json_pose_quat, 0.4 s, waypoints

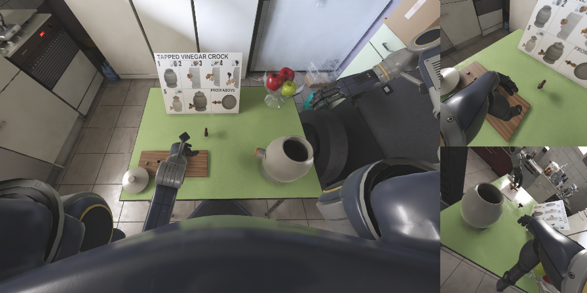R 440 -450 262, 1 0 -100, -1 100 0, 96, tips 15 -29 113, 21 123 113, 4 124 114, -12 124 111, -29 119 90. L 365 98 123, 37 -51 -78, -60 -77 22, 30, tips 15 -24 124, 24 -69 125, 6 -69 126, -10 -40 66, -21 -40 60. Base. Camera 94 -6 692, 44 -2 -90, -6 -100 0
{"right": {"position": [0.440, -0.450, 0.262], "rotation": [0.003, -0.005, 1.000, 0.002], "gripper": 0.096, "thumb": [0.015, -0.029, 0.113], "index": [0.021, 0.123, 0.113], "middle": [0.004, 0.124, 0.114], "ring": [-0.012, 0.124, 0.111], "little": [-0.029, 0.119, 0.090]}, "left": {"position": [0.365, 0.098, 0.123], "rotation": [0.201, 0.902, -0.272, 0.267], "gripper": 0.030, "thumb": [0.015, -0.024, 0.124], "index": [0.024, -0.069, 0.125], "middle": [0.006, -0.069, 0.126], "ring": [-0.010, -0.040, 0.066], "little": [-0.021, -0.040, 0.060]}, "base": [0.000, 0.000, 0.000]}

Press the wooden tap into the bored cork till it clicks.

{"right": {"little": [-0.029, 0.120, 0.089]}, "left": {"position": [0.361, 0.171, 0.094], "rotation": [0.075, 0.966, -0.109, 0.220], "gripper": 0.034, "thumb": [0.015, -0.022, 0.124], "index": [0.024, -0.072, 0.125], "middle": [0.006, -0.072, 0.126], "ring": [-0.010, -0.040, 0.065]}}
